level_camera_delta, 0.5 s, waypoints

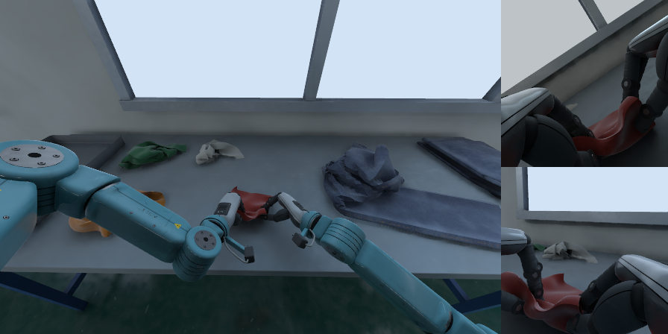R 41 436 301, -70 69 18, -5 -30 95, 1, tips 15 36 126, 22 52 126, 4 53 126. L -31 434 301, 23 89 40, -5 42 -90, 1, tips 14 -34 124, 22 -49 125, 5 -52 125. Base. Head 0 40. Camera 466, 0 64 77, 100 0 0

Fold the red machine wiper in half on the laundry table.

R500503485502500497499t503535484i497479489m501488494 L500503485500500500499t504470487i496520490m500509495 B500500500
